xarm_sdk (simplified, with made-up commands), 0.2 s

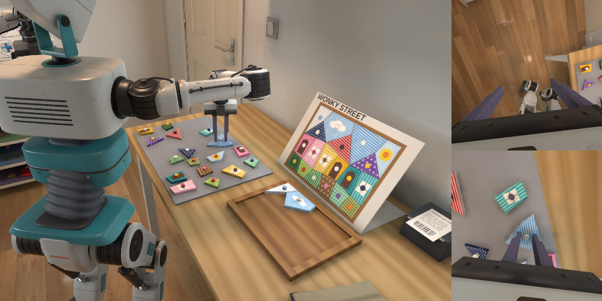R 427 -378 813, 0 0 -100, 19 -98 0, 31. L 332 280 1045, 0 0 -100, 50 -87 0, 128. Base. Camera -713 -571 1451, 85 13 -52, 15 -99 0
right.set_servo_cartesian([427.4, -378.4, 813.0, -180.0, 0.2, 10.8])
right.set_gripper_position(203)
left.set_servo_cartesian([331.8, 279.6, 1045.1, -179.9, -0.2, 30.1])
left.set_gripper_position(850)
base.move(0.0, 0.0, 0.0)

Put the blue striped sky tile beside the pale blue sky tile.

right.set_servo_cartesian([427.6, -378.5, 812.5, -180.0, 0.2, 10.8])
right.set_gripper_position(170)
